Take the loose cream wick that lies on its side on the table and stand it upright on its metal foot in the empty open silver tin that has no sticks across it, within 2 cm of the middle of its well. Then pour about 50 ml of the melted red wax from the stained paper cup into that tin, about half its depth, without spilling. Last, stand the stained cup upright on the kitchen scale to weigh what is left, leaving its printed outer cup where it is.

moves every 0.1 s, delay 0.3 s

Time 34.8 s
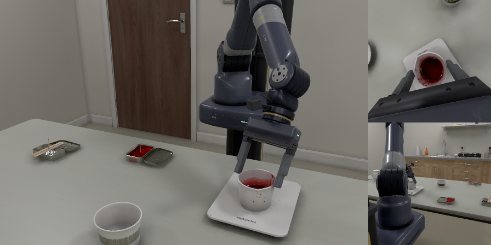C521 R540597410466585459422500563089e553493498

hold
hold
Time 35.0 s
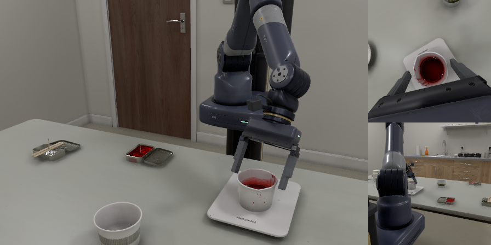C521 R541598410467585459422500563107e553493498

hold
R500491501
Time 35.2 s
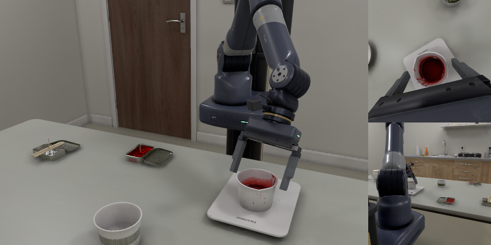C521 R541598410467585459422500563110e553493498

R500481502
R500469506
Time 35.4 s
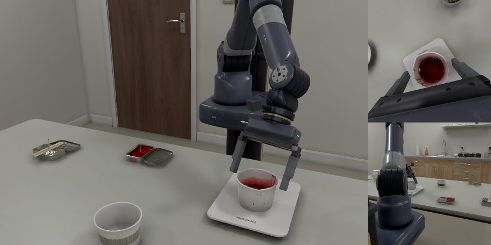C521 R540598410467585459422500563110e553493498

R500459510
R500455514
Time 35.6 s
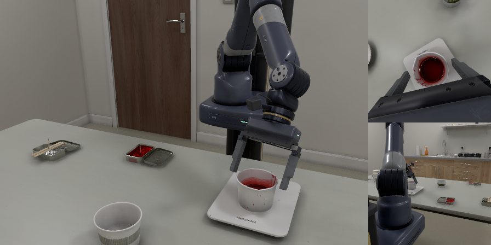C521 R540596410467585459422500563110e553493499

R500458516
R500468514
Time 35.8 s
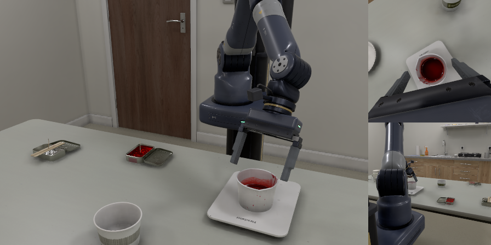C521 R541590410467585459422500563110e553489502

R500479509500500500500
R500490505
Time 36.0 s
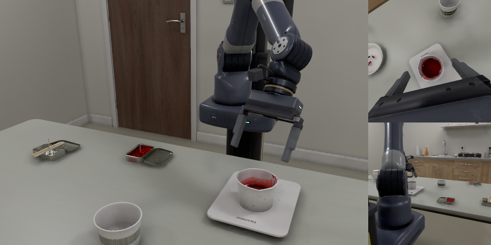C521 R541580413467585459422500563110e552484508

R500497502
hold
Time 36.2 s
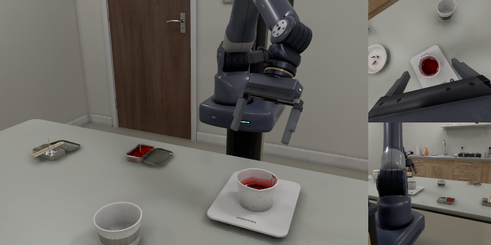C521 R541573416467585459422500563110e552480513

hold
R499499501
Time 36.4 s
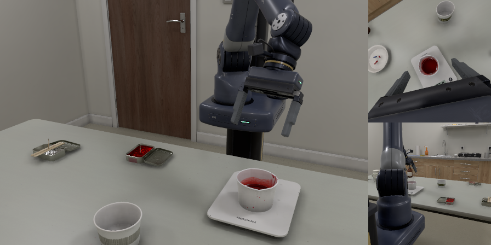C521 R541570417467585459422500563110e552479515

hold
hold
